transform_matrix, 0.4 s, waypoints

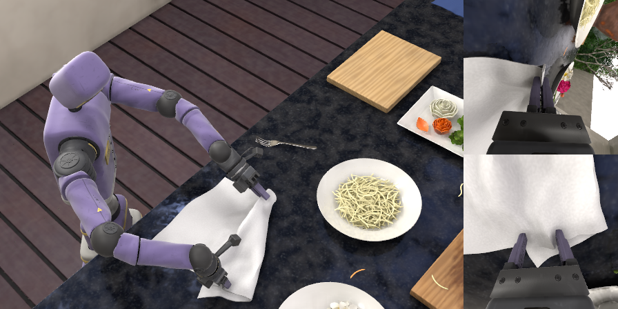R 398 -368 16, 19 20 -96, 77 -64 1, 48. L 534 -140 67, 65 -49 -57, 46 -35 82, 2. Camera 503 -1168 1440, -3 66 -75, 100 -3 -6
right matrix: 0.615 0.766 0.189 0.398 0.739 -0.643 0.203 -0.368 0.277 0.015 -0.961 0.016; gripper: 0.048
left matrix: 0.603 0.458 0.653 0.534 0.798 -0.347 -0.493 -0.140 0.001 0.818 -0.575 0.067; gripper: 0.002

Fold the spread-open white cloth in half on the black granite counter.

right matrix: 0.614 0.767 0.186 0.407 0.739 -0.642 0.205 -0.375 0.277 0.011 -0.961 0.017; gripper: 0.028
left gripper: 0.001
